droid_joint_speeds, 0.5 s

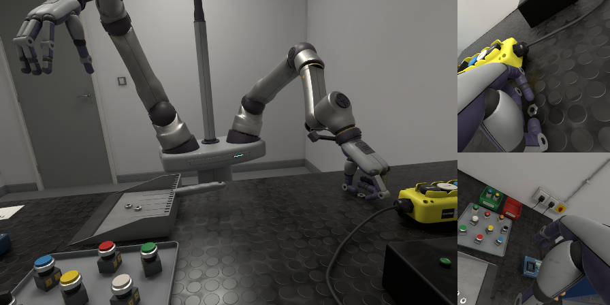R joints -3 10 83 -44 59 43, 514 -430 1154, 0 0 -100, 85 -53 0, 106, tips 16 -12 136, 28 115 137, 5 116 138, -18 116 134. L joints -3 55 88 -93 23 89, 711 191 793, 0 1 -100, -99 -14 0, 10, tips 17 -29 113, 25 -74 114, 5 -36 96, -11 -30 86. Camera 1174 -301 1112, -91 30 -28, 33 94 -7

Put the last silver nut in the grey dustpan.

[0.00, 0.00, 0.00, 0.00, 0.00, 0.00, 0.00, 0.000, 0.000, 0.000, 0.000, 0.000, 0.000, 0.000, 0.000, 0.000, 0.000, 0.000, 0.000, 0.01, 0.00, 0.01, -0.02, 0.00, 0.02, 0.97, -0.001, -0.011, 0.000, -0.003, 0.010, 0.001, 0.000, -0.001, 0.003, 0.000, -0.001, 0.005]
